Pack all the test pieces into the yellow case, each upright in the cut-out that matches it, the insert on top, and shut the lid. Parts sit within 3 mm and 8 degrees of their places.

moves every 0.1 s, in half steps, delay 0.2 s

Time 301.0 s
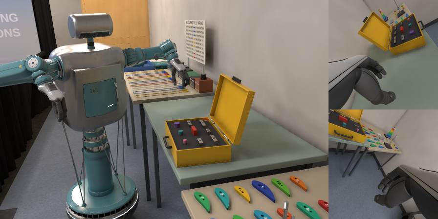C520 R390594505500600500567500425016t515531625i522562626m504562625e301560526 L514594618500600500433500574050t515485624i521421625m504421625e502560708

B552480528
B556479531
B557479532
B555480531
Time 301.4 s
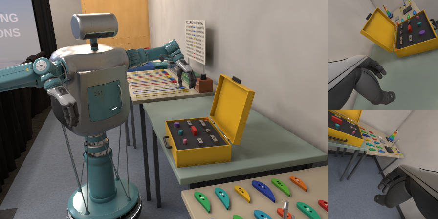C520 R408594487500600500572500431016t515531625i522562626m504562625e318560501 L523594609500600500428500569050t515485624i521421625m504421625e505560698

B550482528
B542485523
B533488518
B522492512
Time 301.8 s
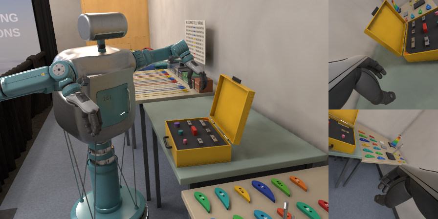C520 R433595466500600500578500438016t515531625i522562626m504562625e342560472 L536595598500600500421500562050t515485624i521421625m504421625e509560685

B509496506
hold
hold
hold
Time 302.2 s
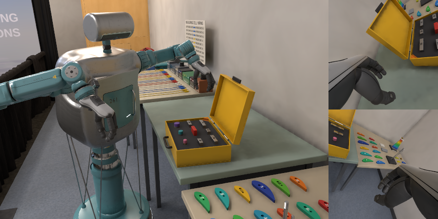C520 R445595457500600500581500441016t515531625i522562626m504562625e353560460 L542595594500600501419500559050t515485624i521421625m504421625e511560680

hold
hold
hold
R506498504t500496500i500504500m500504500
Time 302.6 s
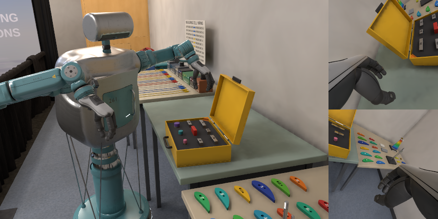C520 R444595458500600500581500441016t515531625i522562626m504562625e352560460 L541595595500600500419500559050t515485624i521421625m504421625e511560680

R514496507499498498500t500490500i500510500m500509500
R525492513497496499500t500486500i500514500m500514500
R536490520497496497500t500488500i500512500m500512500
R551484529496494495500
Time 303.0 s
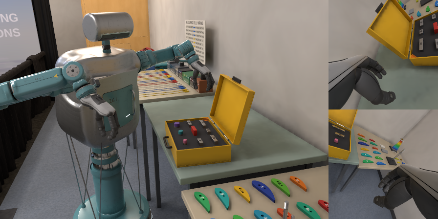C520 R446594459501600500581499442028t515525625i522569626m504568625e354560460 L541594594500600500419500559050t515485624i521421625m504421625e511560680

R562480535493492494500
R576474542492488492500
R584472547494484490500
R588470550495482489500
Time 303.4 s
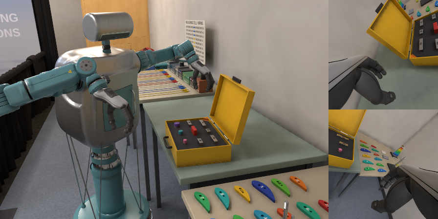C520 R457590465504600496584494446047t515516625i522578626m504578625e366561454 L541594594500600500419500559050t515485624i521421625m504421625e511560680

R588472550495482489500e595492489
R590472550495482489500e594488496
R590474550495482487500
R588474550495482487500
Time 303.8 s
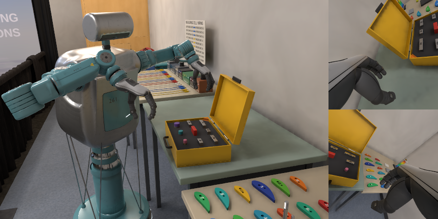C520 R476584476512599493590486458048t515516625i522578626m504578625e387560450 L541594594500600500419500559050t515485624i521421625m504421625e511560680

R588474550497482488500
R590474550497482488500
R590476550497484488500
R590476550497484488500e573492524
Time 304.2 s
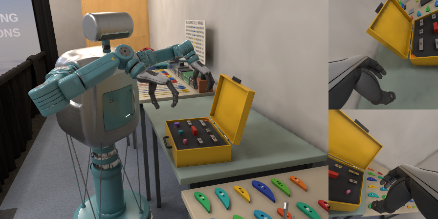C520 R496578486521597493593478470048t515516625i522578626m504578625e406559451 L541594594500600500419500559050t515485624i521421625m504421625e511560680

R590474550499482487500e568488528
R589474548498482486500
R589474548497484486500
R589474548497484486500
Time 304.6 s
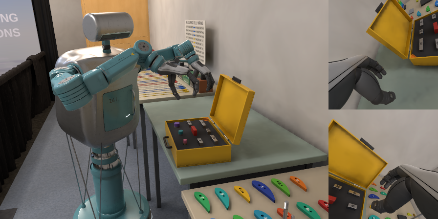C520 R513574496528596494594471481048t515516625i522578626m504578625e423557457 L541595594500600500419500559050t515485624i521421625m504421625e511560680

R589474548498484486500
R589474548500482485500
R591474547500482485500e555492549
R590474545500482485500
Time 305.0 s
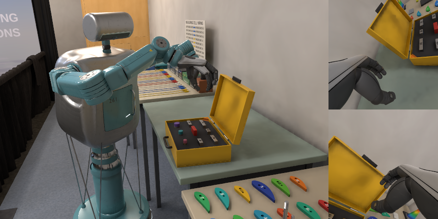C520 R535567507539592497592461494048t515516625i522578626m504578625e437556466 L541594594500600500419500559050t515485624i521421625m504421625e511560680

R587472544501482487500
R580476541501484487500
R571478536501488487500
R556484527503492490500
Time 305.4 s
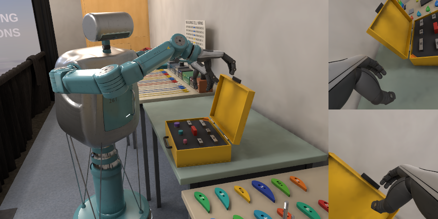C520 R552563516546589502589454505048t515516625i522578626m504578625e449554477 L541594594500600500419500559050t515485624i521421625m504421625e511560680

R543488521501496493500
R529492514501498493500e515490526
R518494508500498496500e506486515
R508496503
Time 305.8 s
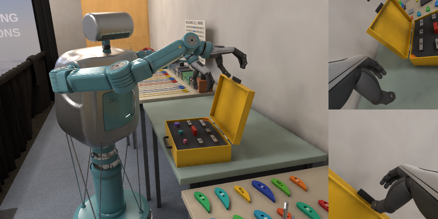C520 R565559524551586506585448510048t515516625i522578626m504578625e457553488 L541594594500600500419500559050t515485624i521421625m504421625e511560680

hold
hold
hold
R497512499
R495524498
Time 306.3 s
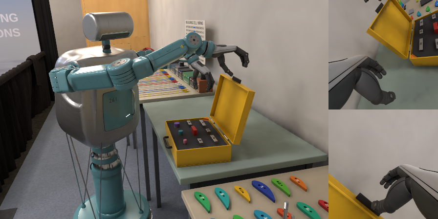C520 R567558524552585507584447511048t515516625i522578626m504578625e457551491 L541594594500600500419500559050t515485624i521421625m504421625e511560680

R492536497
R489542500
R489544500
R491538499
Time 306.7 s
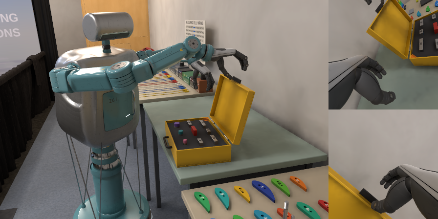C520 R566562524553585506584447511048t515516625i522578626m504578625e457554488 L541594594500600500419500559050t515485624i521421625m504421625e511560680

R493528499
R495518498
hold
R500502500
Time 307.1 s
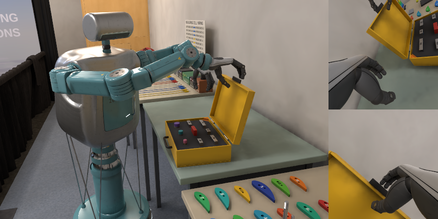C520 R564570524553585507584447511048t515516625i522578626m504578625e455560485 L541594594500600500419500559050t515485624i521421625m504421625e511560680

hold
hold
R493498499t500506500i499494500m500495500
R484494498499500498500
R475492497501500497500t500506500i500494500m500495500
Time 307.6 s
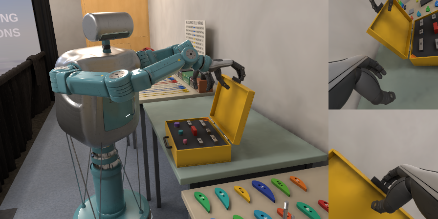C520 R563571524552585507584447511048t515516625i522578626m504578625e455560485 L541594594500600500419500559050t515485624i521421625m504421625e511560680

R465490495501500497500t500501500i500498500m499500500e478498468
R454490493500500496500t500504499i500496499m500499500
R448490493500500496500t500509498i500493498m500498499
R440490492500500496500t501514497i500489498m500495499
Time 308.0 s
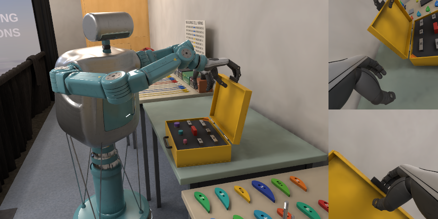C520 R560570524554584507583446510037t515521625i521573626m504573625e452561480 L541595594500600500419500559050t515485624i521421625m504421625e511560680

R436492492500500496500i500491498
R432494491502500495500t500494502i500503501m500499501
R429496490502498495500t499490502
R425502490502498495500t499490502i500506502
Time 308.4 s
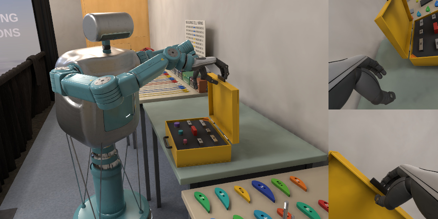C520 R548568522557582507581443510022t516532622i521566624m504571624e444563472 L541594594500600500419500559050t515485624i521421625m504421625e511560680

R423510491500500494500t500496500i500503500e445518460
R418524490500500494500i500500499
R416534491501500493500t500501500
R418546490501500493500i500499500
